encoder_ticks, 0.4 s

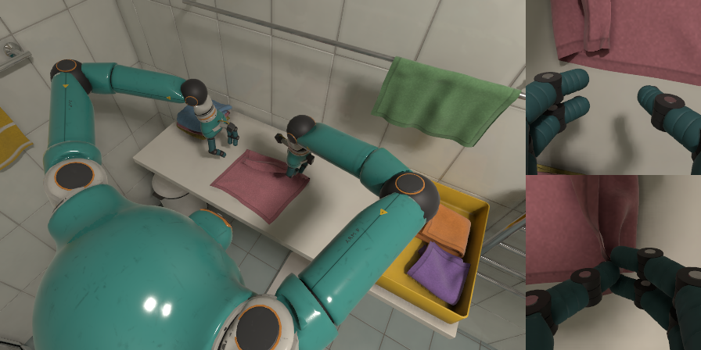R joints 107 42 -89 96 -93 66 -98, 516 -14 935, 23 12 -97, 97 -7 22, 0, tips 0 -4 142, 12 6 145, -12 4 144. L joints 93 81 -81 119 -88 63 -119, 456 220 947, 19 -19 -96, -98 -6 -18, 36, tips 0 27 146, 12 -26 147, -12 -26 147. Torso joints 464. Base. Camera -11 -280 1667, 48 37 -79, 58 -81 -2
3266,2526,1033,3139,987,2804,928,0,0,-4,142,12,6,145,-12,4,144,3107,2968,1129,3399,1047,2767,698,36,0,27,146,12,-26,147,-12,-26,147,464,0,0,2048

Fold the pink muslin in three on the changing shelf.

3270,2535,1033,3152,970,2798,942,0,0,1,140,12,-1,142,-12,1,142,3107,2969,1129,3399,1047,2767,698,36,0,27,146,12,-26,147,-12,-26,147,464,0,0,2048
